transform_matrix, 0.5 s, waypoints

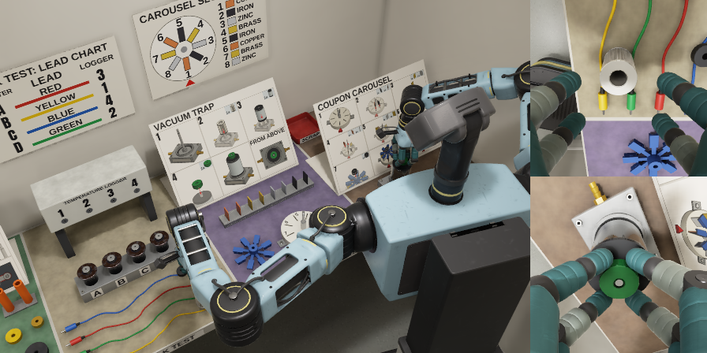R 464 -128 124, 0 0 -100, 99 -16 0, 9, tips 19 -12 131, 19 13 131, -19 13 131, -19 -13 131. L 223 538 123, 0 0 -100, 96 27 0, 55, tips 19 36 131, 19 -35 131, -19 -35 131, -19 36 131. Base. Camera -628 509 1315, 69 -13 -71, -24 -97 -5
right matrix: 0.162 0.987 0.002 0.464 0.987 -0.162 -0.001 -0.128 -0.001 0.002 -1.000 0.124; gripper: 0.009; thumb: 0.019 -0.012 0.131; index: 0.019 0.013 0.131; middle: -0.019 0.013 0.131; ring: -0.019 -0.013 0.131
left matrix: -0.265 0.964 -0.002 0.223 0.964 0.265 0.003 0.538 0.003 -0.001 -1.000 0.123; gripper: 0.055; thumb: 0.019 0.036 0.131; index: 0.019 -0.035 0.131; middle: -0.019 -0.035 0.131; ring: -0.019 0.036 0.131
base: 0.000 0.000 0.000

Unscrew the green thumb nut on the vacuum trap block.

right matrix: 0.118 0.993 0.001 0.465 0.993 -0.118 -0.002 -0.129 -0.002 0.002 -1.000 0.124; gripper: 0.000; thumb: 0.019 -0.003 0.129; index: 0.019 0.003 0.128; middle: -0.019 0.003 0.127; ring: -0.019 -0.003 0.128
left matrix: -0.265 0.964 -0.002 0.223 0.964 0.265 0.002 0.538 0.003 -0.001 -1.000 0.123; index: 0.019 -0.036 0.131; middle: -0.019 -0.036 0.131
